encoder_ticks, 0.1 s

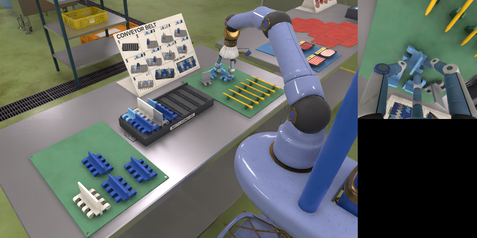R joints 37 58 13 57 -12 67 -118, 586 -315 39, 0 0 -100, -5 100 0, 31, tips 0 -24 146, 20 12 146, -21 11 146. Torso joints 530. Base. Camera -137 717 725, 56 -54 -62, -69 -72 0
2471,2702,2200,2694,1909,2808,704,31,0,-24,146,20,12,146,-21,11,146,530,0,0,2048

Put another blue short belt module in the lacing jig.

2471,2705,2199,2697,1909,2802,704,31,0,-24,146,20,12,146,-21,11,146,530,0,0,2048
